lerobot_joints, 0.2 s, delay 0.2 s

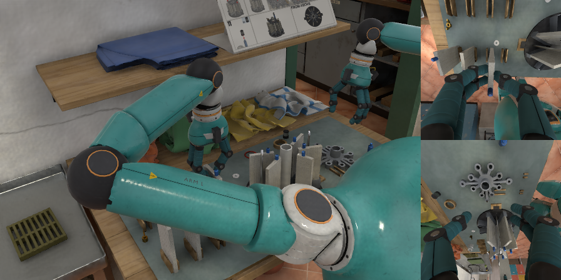R joints 98 94 -48 117 118 -90 -127, 428 -251 188, 0 26 -97, -100 0 0, 69, tips 0 -44 146, 12 42 147, -12 43 146. L joints 136 91 -80 127 -60 96 -24, 371 233 219, 0 0 -100, -2 -100 0, 4, tips 0 11 145, 12 -10 146, -12 -10 146. Torso joints 380. Base. Camera -257 574 753, 74 -41 -53, -51 -86 -6
{"right_j1.pos": 98.3, "right_j2.pos": 93.5, "right_j3.pos": -48.4, "right_j4.pos": 116.8, "right_j5.pos": 117.5, "right_j6.pos": -90.2, "right_j7.pos": -127.5, "right_grip.pos": 55, "right_thumb_x.pos": 0.0, "right_thumb_y.pos": -43.5, "right_thumb_z.pos": 145.6, "right_index_x.pos": 11.5, "right_index_y.pos": 42.5, "right_index_z.pos": 146.7, "right_middle_x.pos": -11.5, "right_middle_y.pos": 42.8, "right_middle_z.pos": 146.4, "left_j1.pos": 136.4, "left_j2.pos": 91.2, "left_j3.pos": -79.7, "left_j4.pos": 127.3, "left_j5.pos": -59.7, "left_j6.pos": 95.7, "left_j7.pos": -23.9, "left_grip.pos": 3, "left_thumb_x.pos": 0.0, "left_thumb_y.pos": 10.9, "left_thumb_z.pos": 144.8, "left_index_x.pos": 11.5, "left_index_y.pos": -10.3, "left_index_z.pos": 146.0, "left_middle_x.pos": -11.5, "left_middle_y.pos": -9.9, "left_middle_z.pos": 146.4, "t1.pos": 379.8, "forward.pos": 0.0, "left.pos": 0.0, "turn_left.pos": 0.0}

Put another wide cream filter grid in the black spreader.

{"right_j1.pos": 98.2, "right_j2.pos": 93.5, "right_j3.pos": -48.4, "right_j4.pos": 116.7, "right_j5.pos": 117.5, "right_j6.pos": -90.1, "right_j7.pos": -127.5, "right_grip.pos": 55, "right_thumb_x.pos": 0.0, "right_thumb_y.pos": -43.8, "right_thumb_z.pos": 145.6, "right_index_x.pos": 11.5, "right_index_y.pos": 43.1, "right_index_z.pos": 146.7, "right_middle_x.pos": -11.5, "right_middle_y.pos": 42.8, "right_middle_z.pos": 146.4, "left_j1.pos": 144.3, "left_j2.pos": 83.4, "left_j3.pos": -76.4, "left_j4.pos": 114.9, "left_j5.pos": -53.1, "left_j6.pos": 105.1, "left_j7.pos": -25.4, "left_grip.pos": 0, "left_thumb_x.pos": 0.0, "left_thumb_y.pos": -12.2, "left_thumb_z.pos": 132.0, "left_index_x.pos": 11.5, "left_index_y.pos": 7.5, "left_index_z.pos": 137.2, "left_middle_x.pos": -11.5, "left_middle_y.pos": 9.1, "left_middle_z.pos": 137.4, "t1.pos": 380.1, "forward.pos": 0.0, "left.pos": 0.0, "turn_left.pos": 0.0}
